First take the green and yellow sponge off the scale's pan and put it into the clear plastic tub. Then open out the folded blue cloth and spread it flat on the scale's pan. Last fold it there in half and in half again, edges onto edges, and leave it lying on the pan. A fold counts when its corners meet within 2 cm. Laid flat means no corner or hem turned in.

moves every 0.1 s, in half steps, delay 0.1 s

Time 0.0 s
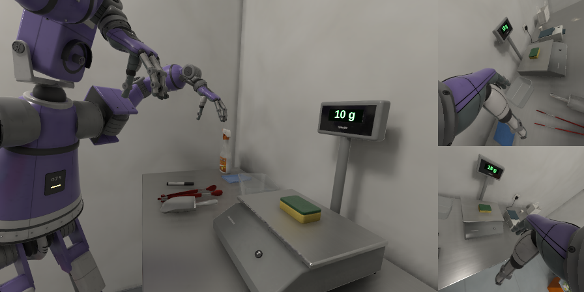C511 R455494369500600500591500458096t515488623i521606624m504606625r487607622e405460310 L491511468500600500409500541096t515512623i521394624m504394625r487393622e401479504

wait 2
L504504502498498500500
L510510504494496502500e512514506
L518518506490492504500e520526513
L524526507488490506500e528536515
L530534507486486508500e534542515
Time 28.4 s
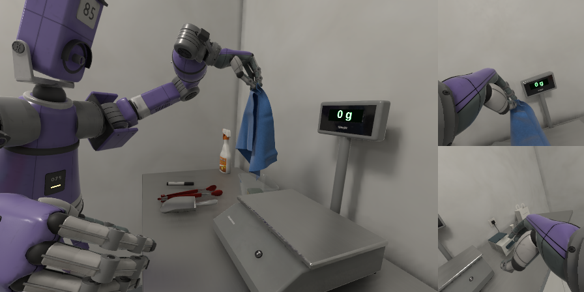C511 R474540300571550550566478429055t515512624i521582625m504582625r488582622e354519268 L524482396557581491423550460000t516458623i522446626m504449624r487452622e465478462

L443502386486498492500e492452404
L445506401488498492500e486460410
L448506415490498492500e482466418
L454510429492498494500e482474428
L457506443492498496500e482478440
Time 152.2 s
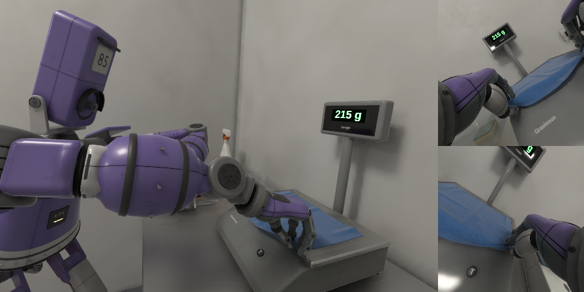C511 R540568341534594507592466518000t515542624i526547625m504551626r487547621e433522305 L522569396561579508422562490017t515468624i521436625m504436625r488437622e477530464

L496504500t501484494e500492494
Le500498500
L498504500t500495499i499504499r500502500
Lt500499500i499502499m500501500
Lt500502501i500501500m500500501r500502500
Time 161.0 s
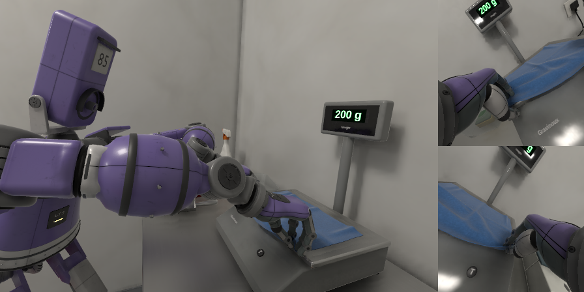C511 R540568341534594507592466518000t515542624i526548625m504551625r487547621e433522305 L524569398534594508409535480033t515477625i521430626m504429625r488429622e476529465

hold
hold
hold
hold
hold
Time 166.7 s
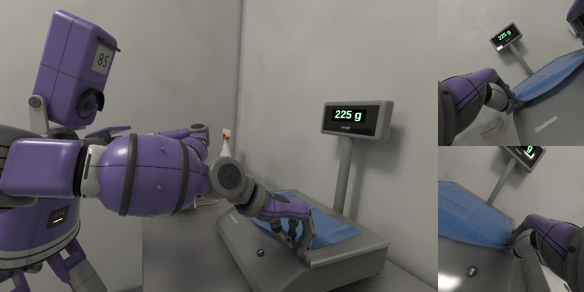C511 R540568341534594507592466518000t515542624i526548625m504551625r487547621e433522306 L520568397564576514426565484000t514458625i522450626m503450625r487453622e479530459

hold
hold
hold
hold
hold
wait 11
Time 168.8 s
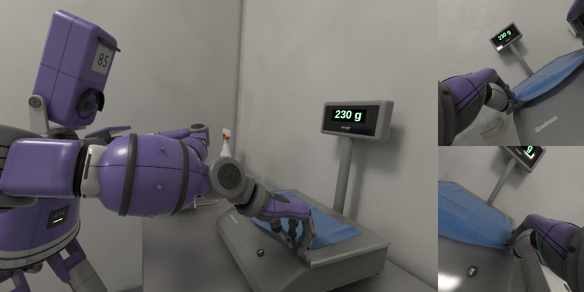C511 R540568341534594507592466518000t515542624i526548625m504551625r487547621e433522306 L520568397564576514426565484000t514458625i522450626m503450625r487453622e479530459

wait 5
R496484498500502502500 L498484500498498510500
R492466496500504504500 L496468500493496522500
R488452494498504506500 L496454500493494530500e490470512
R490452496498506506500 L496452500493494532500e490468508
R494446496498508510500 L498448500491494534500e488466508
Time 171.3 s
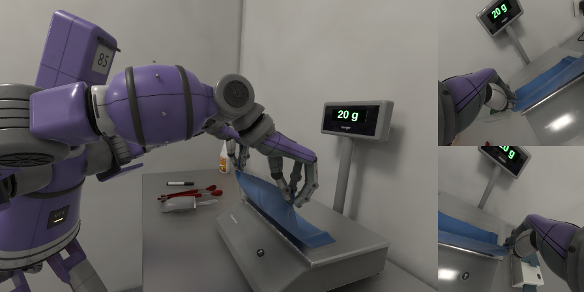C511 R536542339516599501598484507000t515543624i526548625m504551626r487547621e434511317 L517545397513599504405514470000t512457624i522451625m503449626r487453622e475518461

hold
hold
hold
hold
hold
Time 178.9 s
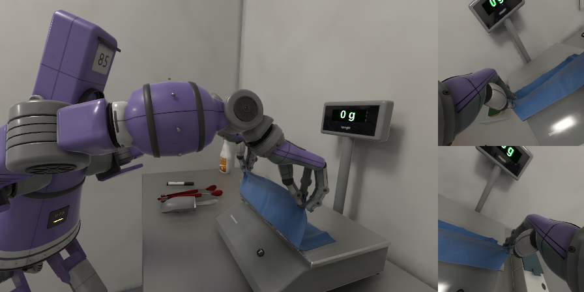C511 R545546343523597501597477506000t515543624i526548625m504551626r487547621e437515322 L525548400507600502405507469000t511456624i522452625m503449626r487453622e476520461

R542546513502502482500e520552513 L544540515494498516500e506516502
R538550511500500484500 L538546515494498518500e506520500
R534550513500500484500 L534546515494498518500
R528546509500500486500e510540504 L528540513496498514500
R522540507500500488500e510536508 L524534509496498512500
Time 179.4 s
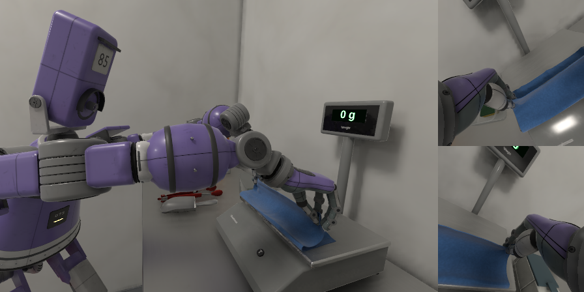C511 R555558347537593502593463505000t515543624i526548625m504551626r487547621e442528327 L534559404491600497406490467000t511456624i522452625m503448626r487453622e477524461

R514522502500500492500e506520506 L514520504
Re504508502 Lm502508496
L500502502500500500500
R500500498
hold
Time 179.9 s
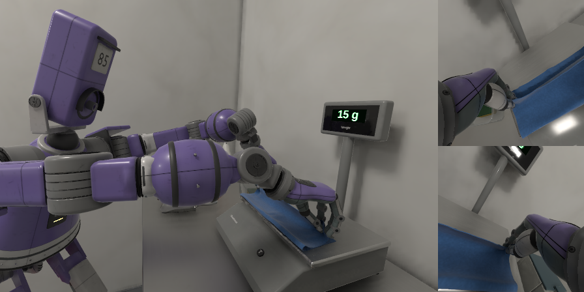C511 R558562347541591503591459505000t515543624i526548625m504551626r487547621e444533328 L536562404487599496407486467000t511456624i522452625m503448626r487453622e478526460

L500500502
hold
hold
hold
hold
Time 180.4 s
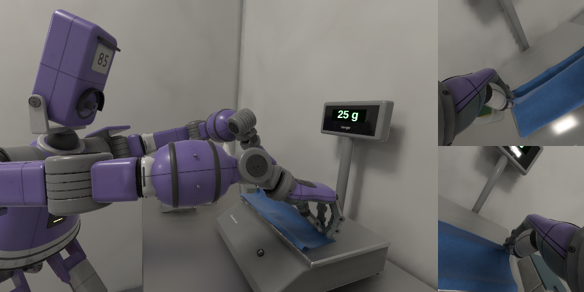C511 R558562347541591503591459505000t515543624i526548625m504551626r487547621e444533328 L536562405487599496407486467000t511456624i522452625m503448626r487453622e478526460

hold
hold
hold
hold
hold
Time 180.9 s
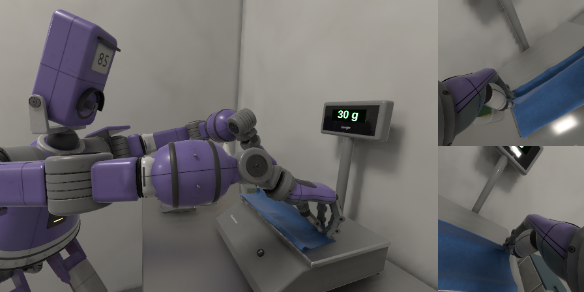C511 R558562347541591503591459505000t515543624i526548625m504551626r487547621e444533328 L537562405487599496407486467000t511456624i522452625m503448626r487453622e478526460

hold
hold
hold
hold
hold
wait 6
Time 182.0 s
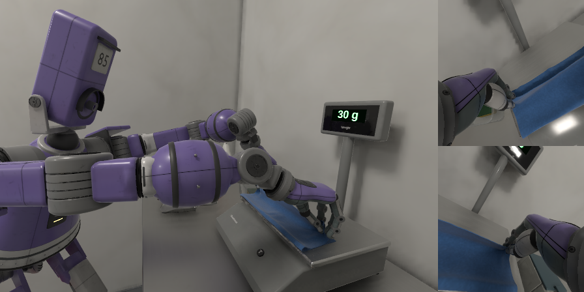C511 R558562347541591503591459505000t515543624i526548625m504551626r487547621e444533328 L536562405487599496407486467000t511456624i522452625m503448626r487453622e478526460

hold
hold
hold
hold
hold
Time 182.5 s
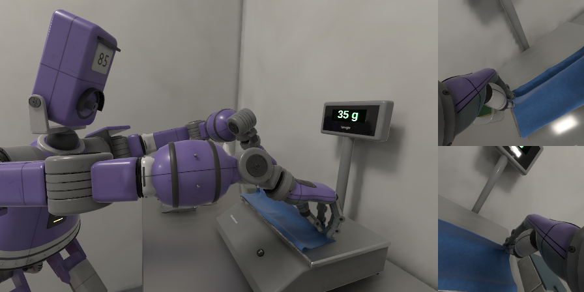C511 R558562347541591503591459505000t515543624i526548625m504551626r487547621e444533328 L536562405487599496407486467000t511456624i522452625m504448626r487453622e478526460

hold
hold
hold
hold
hold
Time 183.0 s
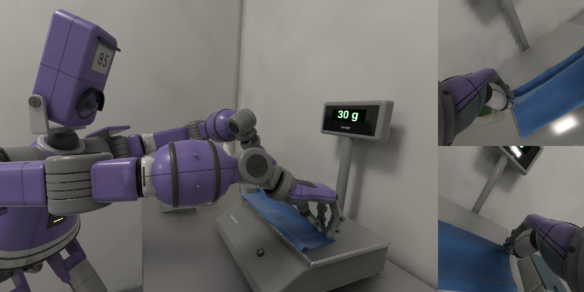C511 R558562347541591503591459505000t515543624i526548625m504551626r487547621e444533328 L536562405487599496407486467000t511456624i522452625m504448626r487453622e478526460

hold
hold
hold
R502508500500500498500 L504508502500500502500
R506516500500500496500 L508516502498500504500
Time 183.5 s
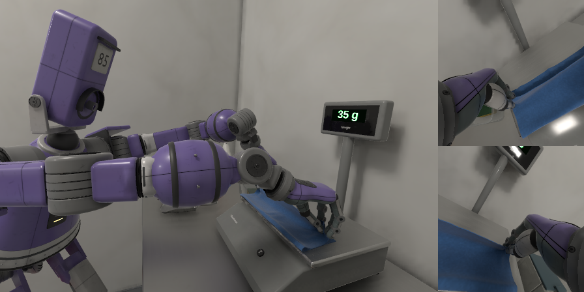C511 R558562347541591503591459505000t515543624i526548625m504551626r487547621e444533328 L536562405487599496407486467000t511456624i522452625m504447626r487453622e478526460

R508522500500500496500 L510520502498500504500
R506520502500500496500 L508518502498500504500
L504510502
L502504500
hold
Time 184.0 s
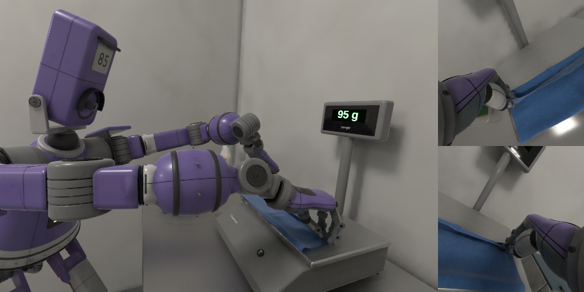C511 R559566348544590503590456505000t515543624i526548625m504551626r487547621e444536328 L538566405484598494407483467000t511456624i522452625m504448626r487453622e478528460

hold
hold
hold
R504500498500502494500t503519492i494489496m500493497r500501501 L502498502t506480492i497511495m501507496r500499500
R506498496500502490500t502508496i495497498m500501498r500508501 L506498502t505494497i499500499m500499498r499491501
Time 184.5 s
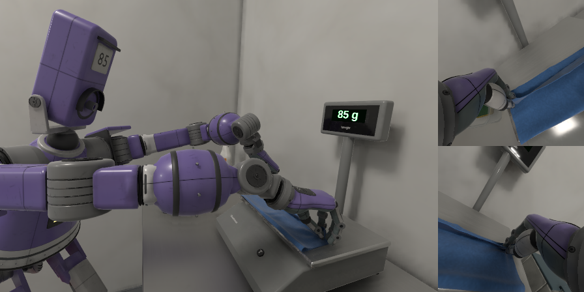C511 R559566348544590503590456505000t515543624i526548625m504551626r487547621e444536328 L538566405484599494407483467000t511456624i522452625m504448626r487453622e478528460

R508496498500500488500t501492500i496510501m500511500r499518502 L508498504t505513500i500485501m500487500r499483501
R510494498500500488500t502484500i499517501m501513500r500517500e500512494 L510500504t505522501i501479501m501487499r500475502
R510494500500500488500t502482501i499519500m501515500r501512500 L512498506t505524501i499481500m501485499r501483500
R510496506500500488500t501488500i499512499m500509500r501506499 L514498504t501514500i499488499r501491499
R510494504500500488500t500496500i499504499m500504500 L512496502t500504500i500496500
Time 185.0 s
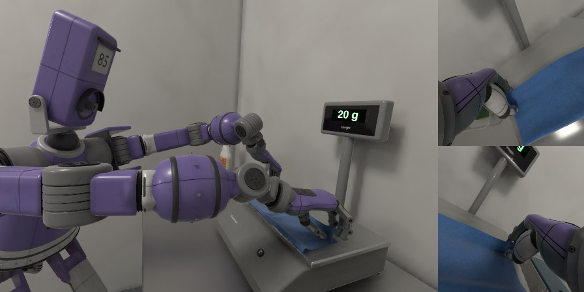C511 R562565348552585503585448505019t515530624i522563626m504564625r487565622e444537326 L541566406484598494407483467026t515474625i521433626m504433626r487430623e479528459

R510496504500500490500t500499500 L512498502i500499500m500499500
R510496502500500490500 L512498504
R510496504502500488500e502520502 L512498506
R508496502502500488500 L512498504
R504496500500500490500t500501500 L512494502
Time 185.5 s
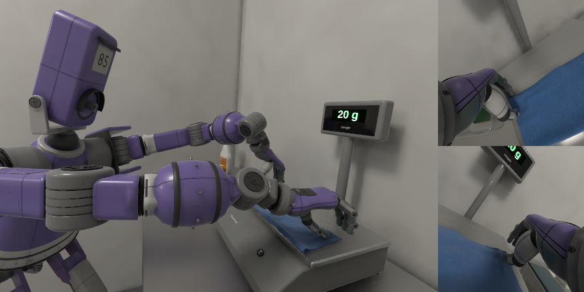C511 R565563349561579503579439504027t515526624i521568625m504568625r488568622e444540327 L544565407484598494407483467034t515478625i521429626m504428625r487428622e479528458

R502482502500500492500 L510476502
R500468500500500498500 L506456504500502500500
R494454496500500504500 L496448506502510494500
R486450494500500510500 L486450506504520486500e485480526
R480450489500500514500 L480454507505526480500e479482541
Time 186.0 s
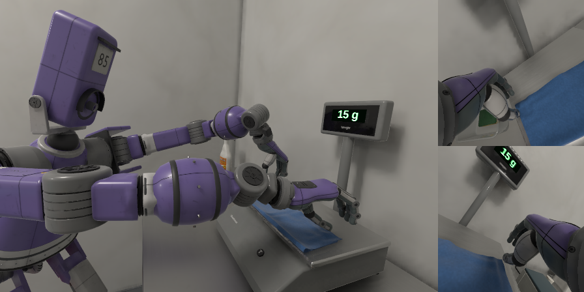C511 R565557349564577504577436504026t515526624i521568625m504568625r488568622e444538326 L546558408485599495406484470034t515478625i521429626m504429625r487428622e479525457

R476450489500498516500 L476460507505526480500e479492543
R478460491500498514500 L480472505502522486500
R482470494500500512500 L486480504502516490500
R490484496 L494488502
L498496500500502498500
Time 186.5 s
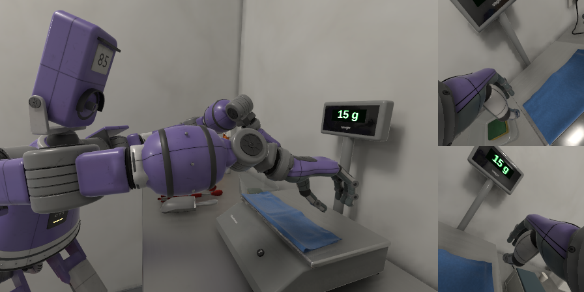C511 R559546346554584503584446504026t515526624i521568625m504568625r488568622e442529323 L541548410499600500401499490034t515478625i521429626m504429625r487428622e474523466

R500500500
hold
R500498500t500496500i500503500m500503500r500504500 L500500502500502500500t500502500i500498500m500498500r500498500
R496498492498500502500t500491500i500509500m500509500r500509500 L498502500498508498500t500506500i500494500m500494500r500494500
R492498484t500488500i500511500m500511500r500511500 L496506500496516496500
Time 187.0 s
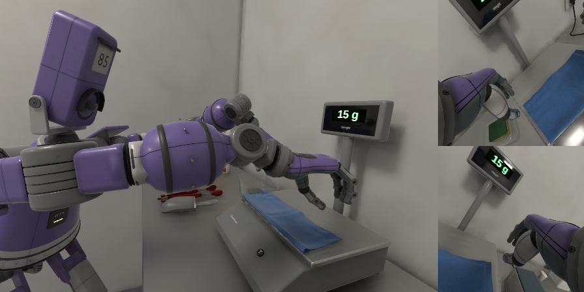C511 R559545346553585503584447504027t515526624i521568625m504568625r488569622e441528322 L541548410501600500400501491035t515478625i521428626m504428625r487428622e474523466

R491496480 L492508500496526492500
R491496480 L490508500496532490500i500499500
R489496480502502502500 L490510500494536488500
R487498478 L490512500494536488500
R485496472500502502500 L490512500494536488500
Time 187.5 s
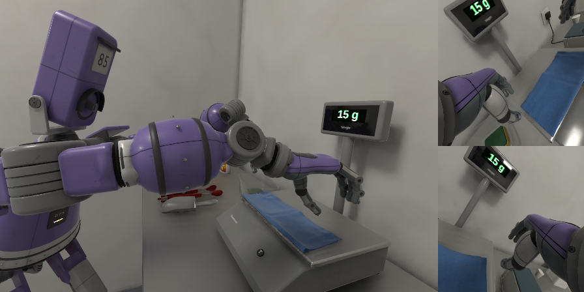C511 R556544341552585503585448504050t515514624i521579625m504579625r488579622e440527317 L539550409508600496401508515046t515484625i521423626m504423625r487422622e471528474

R483496466 L490510498494536490500
R483494466500502502500 L490510500494536490500
R483494466500502504500 L490510500492536488500
R483494466 L490512502492536488500
R481494465500500502500 L492512500494536490500
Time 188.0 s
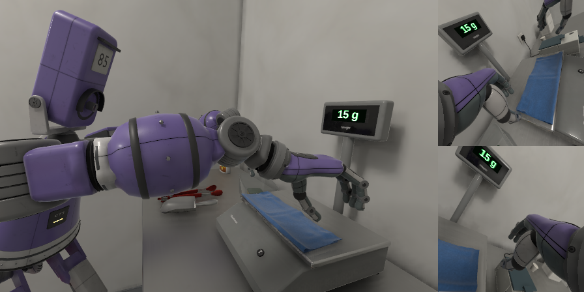C511 R552543332551586501586449503050t515514624i521579625m504579625r488579622e436526309 L537552409516598487413520545046t515484625i521423626m504423625r487422622e465534483

R481494463500502502500 L494512500494536490500e481510520
R483494468500502504500 L494510500494536488500e484508518
R483494468 L494512502494536488500e486512516
R483494468500502502500 L494516500492536490500e490512510
R485496470500502502500 L496524500490536490500
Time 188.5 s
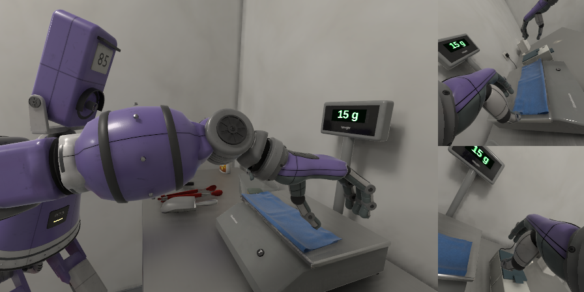C511 R547542324549587501587451502050t515514624i521579625m504579625r488579622e432525302 L535555408520595477435531570046t515484625i521423626m504423625r487422622e460537488

R489496476 L496532498488536492500
R490496484500500502500 L498536500486534494500
R490498484 L502534500486532494500
R492498484 L502528498490526494500
R492498484500502502500 L502520498492520496500
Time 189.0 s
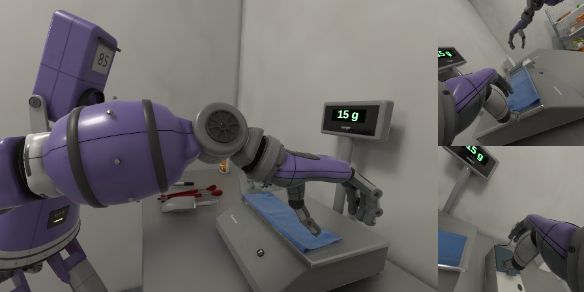C511 R544541317548588500588452501050t515514624i521579625m504579625r488579622e429524298 L534563408518590460462543582046t515484625i521423626m504423625r487422622e460541489

L500510498
L500504500498504500500
hold
hold
L500512500
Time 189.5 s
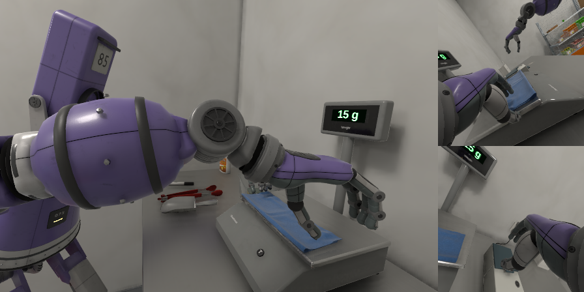C511 R543540315547588500588453500050t515514624i521579625m504579625r488579622e428524297 L534565407515588455471547583046t515484625i521423626m504423625r487422622e461543488

L500522500
L500526500
L500522500
L500516500
hold
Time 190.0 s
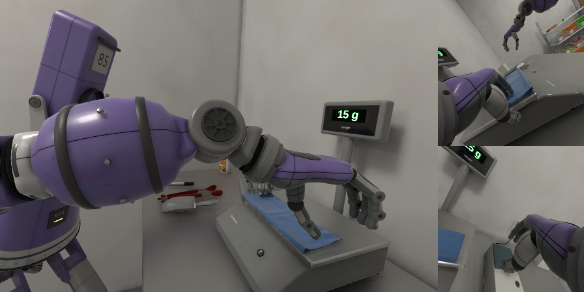C511 R543540315547588500588453500050t515514624i521579625m504579625r488579622e428524297 L535570407515588455471547583046t515484625i521423626m504423625r487422622e461544488

hold
L498502500t500496500i500503500m500502500r500503500
L498502502t500491500i500509500m500508500r500509500
L498500504t500488500i500512500m500512500r500513500
L500500504t500495500i500506500m500512500r500506499
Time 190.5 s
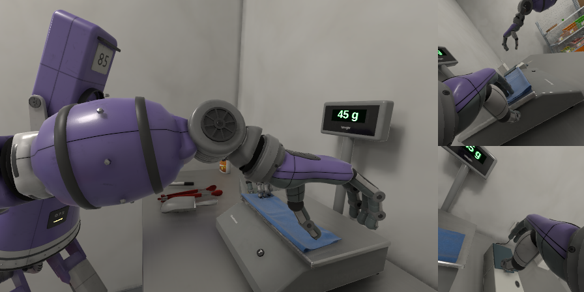C511 R543540315547588500588453500050t515514624i521579625m504579625r488579622e428524297 L534571407515588455471547583041t515480625i521425626m504424625r487425622e460544488

L500502506t500501500i500507500m500502500r500505499
L500504506t500492498i500505499m500502499r500504500
L498504506t501489498i500506499m500502499
L498502506t501489498i500506498m500503499
L498500506t501493499
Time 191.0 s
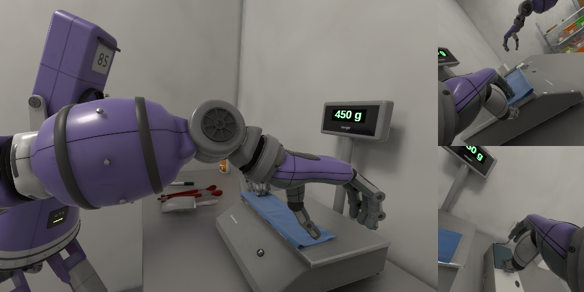C511 R543540315547588500588453500050t515514624i521579625m504579625r488579622e428524297 L534570409516588455471548583026t515473624i521433626m504431625r487436622e460544489

L500500504t500495499i500505499m500502500r500502500
R500500498 L500500502
hold
Lt500496499i500504499m500501500r500501500
Lm500501500
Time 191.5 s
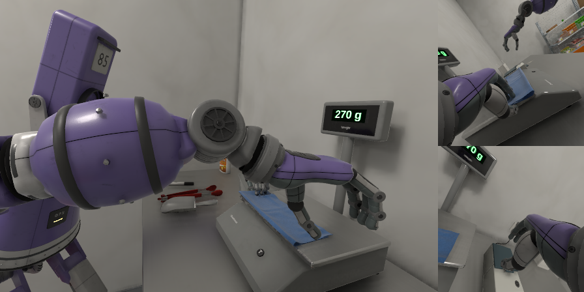C511 R543540315547588500588453500050t515514624i521579625m504579625r488579622e428524297 L534570409515588455471547583018t515468623i521436625m504433625r487438622e459544490

Lr500501500
Lm500501500
hold
L500502500r500501500
L500502502
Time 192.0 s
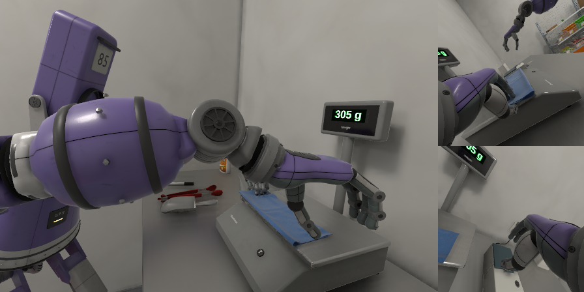C511 R543540315547588500588453500050t515514624i521579625m504579625r488579622e428524297 L534570410515588455471547583017t515467623i521437625m504434625r487439622e459544490

L500500502i500503500
L500498504
L498498506t500497500m500501500
L498496506i500503499r500501500
L498494504t500496499i500504499m500502500
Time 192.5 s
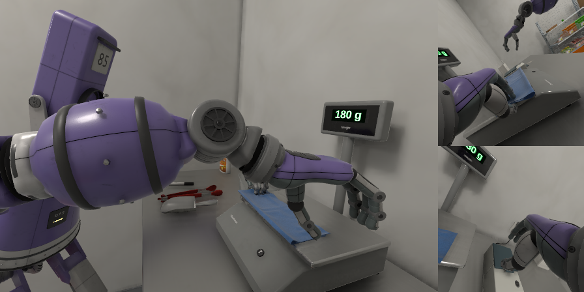C511 R543540315547588500588453500050t515514624i521579625m504579625r488579622e428524297 L533569410515588455471547583013t516465623i521439625m504435625r487440622e459544490

L500494504t500495499i500504499m500502500r500502500
L500496504t500495498i500504499m500503499
Lt500495498i500503499
Lt501495498i499503499m500503499r500501500
Lt501495499i499503499
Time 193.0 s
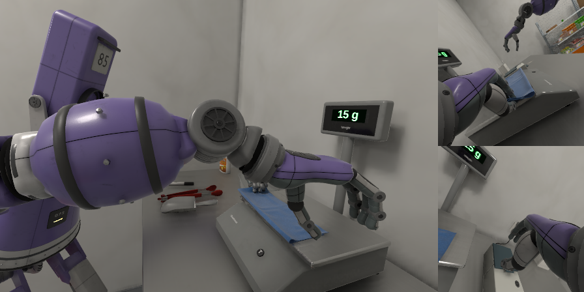C511 R543540315547588500588453500050t515514624i521579625m504579625r488579622e428524297 L533568411515588455471547583003t516459621i521444624m504438624r488442622e458544491

Lt501494499i500504499
Lt501493498i500505499m500501500r500501500
Lt501492497i500507498m500502500
L500496498t501490496i499508497m500503499r500502500
L502480490t501489496i499509497
L507462480502500500500t502488495i499510497m500503499
L511450468508500502500t502487495r500501500
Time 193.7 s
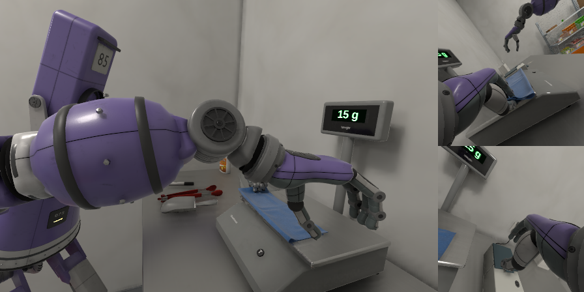C511 R543540315547588500588453500050t515514624i521579625m504579625r488579622e428524297 L533567411515588455471547583000t515457622i521444624m504442623r488445622e459543490

L513446456516500504500i500511496e541470461
L517444446522500507500m500502500r500501500e551462443
L520446440524500507500t502486495m500503500r500502500e550456431
L522450435524498509500i499512496
L522454437524498507500t502486494
